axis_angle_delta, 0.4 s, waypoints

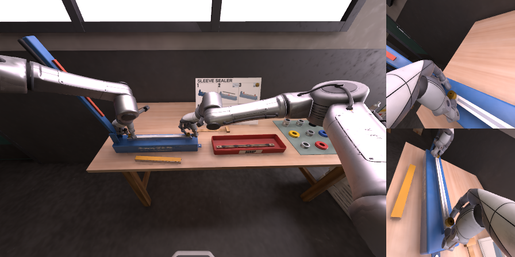R 635 21 88, 1 -2 -100, 53 85 -2, 15, tips 16 29 122, 18 73 124, 7 48 72, -11 45 63. L 625 325 91, 0 -1 -100, -54 -84 1, 14, tips 16 -30 122, 18 -72 124, 7 -47 77, -11 -44 69. Base. Head 0 40. Camera 142 -1 548, 76 0 -65, 0 -100 0

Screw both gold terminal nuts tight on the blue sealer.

right position: 0.1 0.2 0.2; rotation: 0.01 0.01 1.00 37.6; gripper: 1.2; thumb: 0.0 0.1 0.0; index: 0.0 -0.2 -0.1; middle: 0.0 0.0 0.6; ring: 0.0 -0.1 0.5
left position: -0.1 -0.1 0.0; rotation: 0.01 0.01 1.00 38.2; gripper: 1.3; thumb: 0.0 0.1 0.0; index: 0.0 0.0 0.0; middle: -0.1 0.0 0.2; ring: 0.0 0.0 0.3
base: 0.0 0.0 0.0
